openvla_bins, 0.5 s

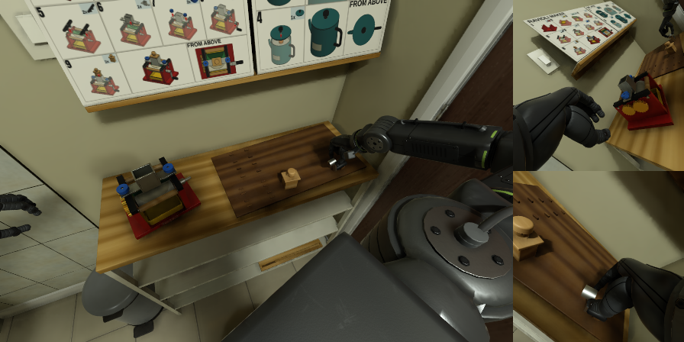R 254 -38 725, 0 65 76, -40 -70 59, 7, tips 12 25 104, 13 52 106, 6 37 58, -8 34 51, -18 33 46. L -463 99 451, 16 25 95, -33 93 -19, 20, tips 12 -23 104, 18 -56 105, 3 -55 105, -10 -56 102, -23 -58 92. Base. Head -38 50. Camera 608, 0 -65 -76

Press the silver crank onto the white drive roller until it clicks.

122 110 106 128 127 128 0 129 133 126 129 123 126 128 128 126 128 129 127 128 129 127 128 128 128 128 128 128 64 128 128 128 128 128 128 128 128 128 128 128 128 128 128 128 128 128 128 128 128
